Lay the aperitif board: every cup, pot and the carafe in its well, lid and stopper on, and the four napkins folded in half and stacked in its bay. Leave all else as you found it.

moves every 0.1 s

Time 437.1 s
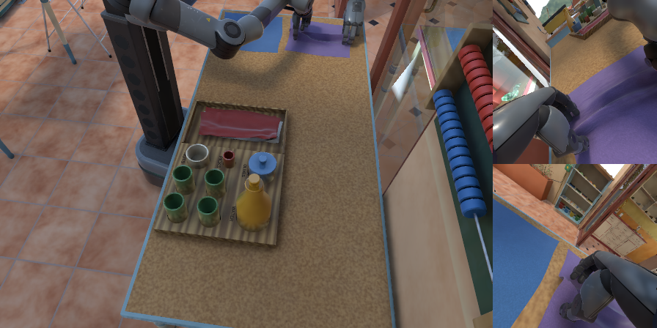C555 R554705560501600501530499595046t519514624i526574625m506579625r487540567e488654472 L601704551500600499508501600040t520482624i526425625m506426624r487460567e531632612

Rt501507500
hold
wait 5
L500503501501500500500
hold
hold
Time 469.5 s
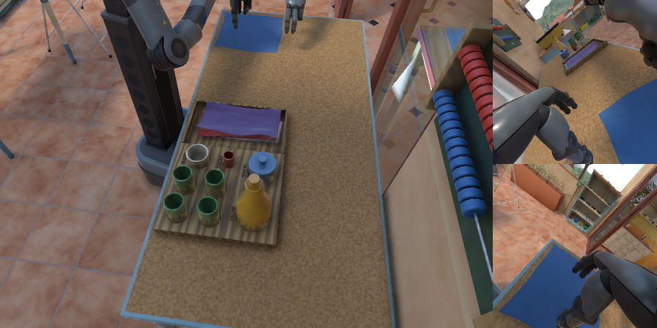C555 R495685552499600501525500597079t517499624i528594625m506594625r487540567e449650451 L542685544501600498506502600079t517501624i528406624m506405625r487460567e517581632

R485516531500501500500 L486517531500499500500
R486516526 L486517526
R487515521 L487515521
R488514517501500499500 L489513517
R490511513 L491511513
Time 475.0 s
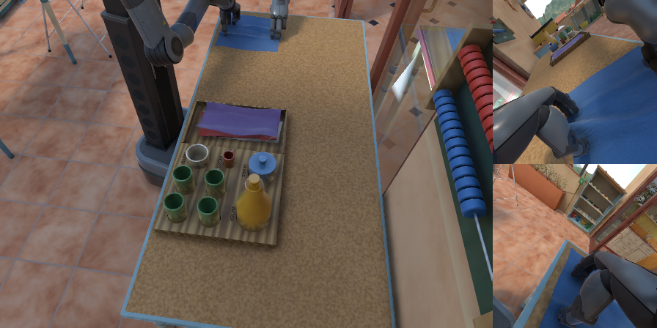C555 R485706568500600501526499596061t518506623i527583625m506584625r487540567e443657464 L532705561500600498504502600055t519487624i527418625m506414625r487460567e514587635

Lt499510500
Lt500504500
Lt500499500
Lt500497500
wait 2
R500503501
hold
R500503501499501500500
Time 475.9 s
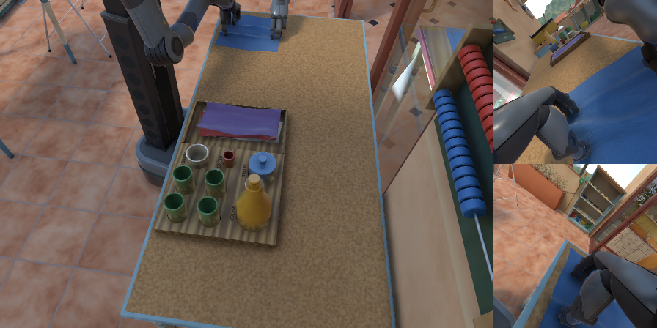C555 R485706568500600501526499596060t518506623i527582625m506584624r487540567e443657464 L532705561500600498504502600060t518492624i527418625m506413625r487460567e513587635

hold
R500503500
hold
Lt501492500i499507500m500507500
Lt502484500i499509500m500513500
Lt503481499
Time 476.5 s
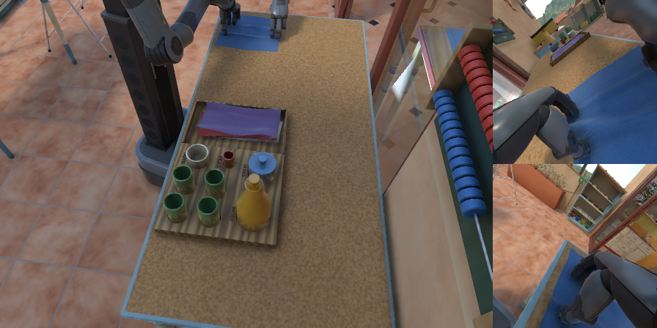C555 R485706568500600500527500596058t519508623i527582625m506583624r487540567e443657465 L532705561500600498504502600052t519487624i526423625m506415625r487460567e513586635

Lt504476497m500512499
Lt503479496
Lt500499500
Lt498511502
Lt498514502m500505500
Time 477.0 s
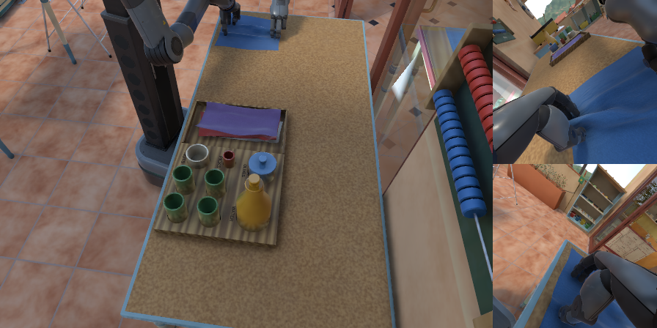C555 R485706568500600500527500596058t519508623i527582625m506583624r487540567e442657465 L532705561500600498504502600030t521471623i526427625m506422625r487460567e514587635

Lt499509501
Lt499507501
hold
hold
Rt502511500i499491500m500490500
hold
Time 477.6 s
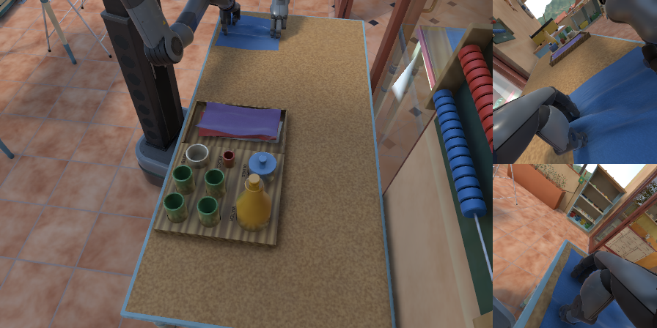C555 R485705568500600500527500596051t519511624i526579625m506579625r487540567e442657465 L532705561500600498504502600035t520476623i526427625m506423625r487460567e514587635

hold
hold
Rt501506500
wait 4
Lt501492501i499508501m500509501
hold
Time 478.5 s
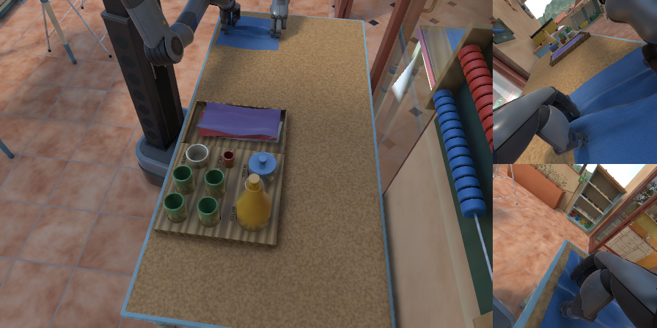C555 R485705568500600500527500596043t520515624i526576625m506574625r487540567e443657465 L532705561500600498504502600033t520476624i526428625m506424625r487460567e514586635

Lt501493500i499510500m500510500
Lm500512499
Lm500512498
Li500501499m500512498
hold
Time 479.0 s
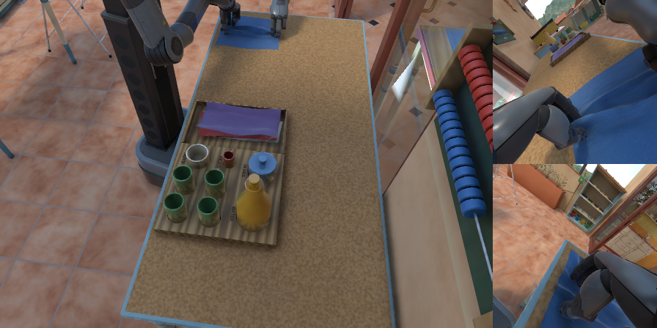C555 R485705568500600500527500596043t520515624i526575625m506574625r487540567e443657465 L532705561500600498504502600017t521469624i525438625m506431626r487460567e513587635

hold
hold
Rt502516500i499491500m500491501
hold
Ri499490500m500490500
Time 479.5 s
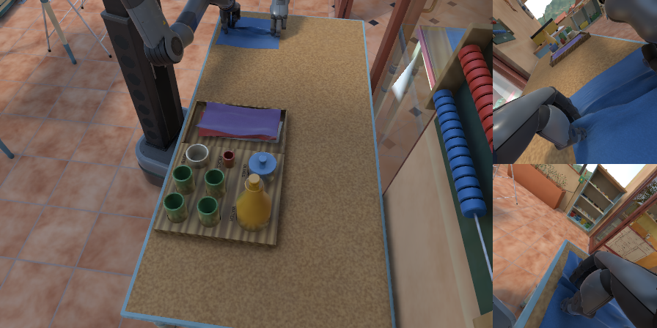C555 R485705568500600500527500596030t520520625i525568625m506566626r487540567e443657465 L532705561500600498504502600016t521468624i525438624m506433626r487460567e514587635

Ri499493499
hold
hold
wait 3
Lt501496500i500504500m500509499
hold
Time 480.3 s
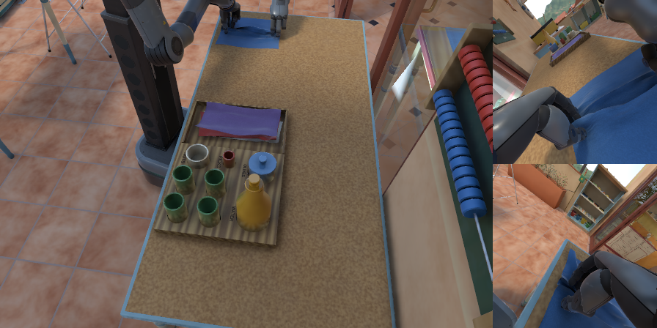C555 R485705568500600499527501596023t520522625i525562624m506562625r487540567e443657465 L532705561500600498504502600015t522468624i525439624m506434626r487460567e514587635

hold
Lt500499500
hold
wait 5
Rt503515499i500497500m500497499
hold
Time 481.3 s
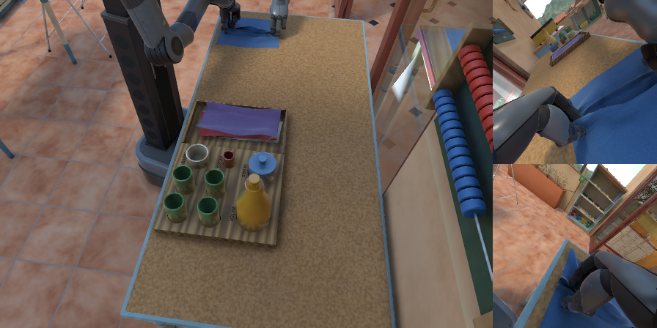C555 R485705568500600499527501596022t520522625i525561624m506561625r487540567e443657465 L532705561500600498504502600007t522465624i524442624m506439625r487460567e514587635

hold
Rt502514498m500499500
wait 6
R500504503
hold
R500503503
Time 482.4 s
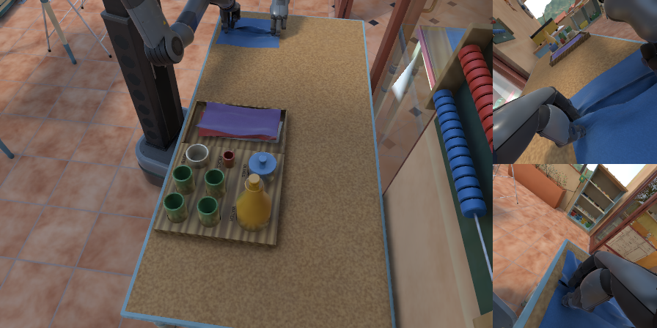C555 R485705568500600499527501596017t521526626i525559624m506559624r487540567e443657465 L532705561500600498504502600007t522465624i524442624m506439625r487460567e514587635

hold
hold
hold
hold
L501502504
L501501504
